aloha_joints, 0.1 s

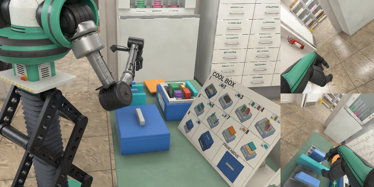R joints 4 28 -11 123 39 -80 -13, 411 -154 156, 1 -1 -100, 77 64 0, 32, tips 15 23 124, 24 70 126, 6 70 126, -10 40 66, -21 39 60. L joints -2 24 34 111 11 -85 20, 381 545 172, 0 0 -100, -70 -71 0, 11, tips 16 -28 124, 15 -66 126, 6 -43 74, -10 -40 66, -21 -40 60. Torso joints 366. Base. Camera -587 -923 630, 74 53 -41, 59 -81 1
[-0.028, 0.413, 0.600, 1.936, 0.197, -1.488, 0.341, 0.12, 0.016, -0.028, 0.124, 0.015, -0.066, 0.126, 0.006, -0.043, 0.074, -0.010, -0.040, 0.066, -0.021, -0.040, 0.060, 0.068, 0.484, -0.194, 2.142, 0.680, -1.393, -0.226, 0.33, 0.015, 0.023, 0.124, 0.024, 0.070, 0.126, 0.006, 0.070, 0.126, -0.010, 0.040, 0.066, -0.021, 0.039, 0.060, 0.366, 0.000, 0.000, 0.000]

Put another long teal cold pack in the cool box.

[-0.028, 0.412, 0.600, 1.937, 0.197, -1.488, 0.342, 0.11, 0.016, -0.028, 0.124, 0.015, -0.066, 0.126, 0.006, -0.043, 0.074, -0.010, -0.040, 0.065, -0.021, -0.040, 0.060, 0.062, 0.484, -0.210, 2.129, 0.702, -1.373, -0.263, 0.33, 0.015, 0.023, 0.124, 0.024, 0.070, 0.126, 0.006, 0.071, 0.126, -0.010, 0.040, 0.066, -0.022, 0.039, 0.060, 0.366, 0.000, 0.000, 0.000]
